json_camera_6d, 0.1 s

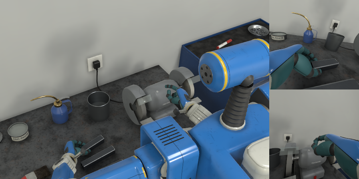R 143 48 1442, -61 22 76, 17 -90 39, 0, tips 33 78 94, 29 110 122, 5 41 64. L -225 265 1491, 57 11 81, 67 51 -54, 27, tips 15 -23 125, 21 -65 126, 4 -66 126. Base. Camera 2102, 2 -74 -67
{"right": {"position": [0.143, 0.048, 1.442], "rotation": [-0.776, -0.369, -0.511, 0.171, -0.903, 0.394], "gripper": 0.000, "thumb": [0.033, 0.078, 0.094], "index": [0.029, 0.110, 0.122], "middle": [0.005, 0.041, 0.064]}, "left": {"position": [-0.225, 0.265, 1.491], "rotation": [0.473, -0.855, -0.211, 0.672, 0.506, -0.541], "gripper": 0.027, "thumb": [0.015, -0.023, 0.125], "index": [0.021, -0.065, 0.126], "middle": [0.004, -0.066, 0.126]}, "base": [0.000, 0.000, 0.000]}

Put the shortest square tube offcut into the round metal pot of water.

{"right": {"position": [0.143, 0.048, 1.442], "rotation": [-0.775, -0.370, -0.512, 0.171, -0.903, 0.394], "gripper": 0.000, "thumb": [0.033, 0.078, 0.094], "index": [0.029, 0.110, 0.122], "middle": [0.005, 0.041, 0.064]}, "left": {"position": [-0.224, 0.265, 1.491], "rotation": [0.473, -0.855, -0.211, 0.672, 0.506, -0.541], "gripper": 0.009, "thumb": [0.018, -0.053, 0.115], "index": [0.020, -0.047, 0.119], "middle": [0.004, -0.057, 0.122]}, "base": [0.000, 0.000, 0.000]}
